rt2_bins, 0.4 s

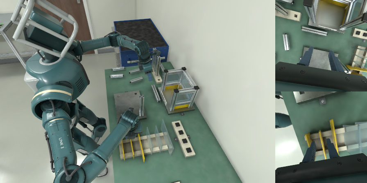R 346 -288 97, 0 14 -99, 100 0 0, 32. L 521 10 237, 24 0 -97, -1 -100 0, 47. Base. Camera 302 -679 857, 14 67 -73, 98 -21 0

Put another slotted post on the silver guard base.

0 128 128 128 128 128 128 180 164 190 129 128 128 128 146 128 128 128
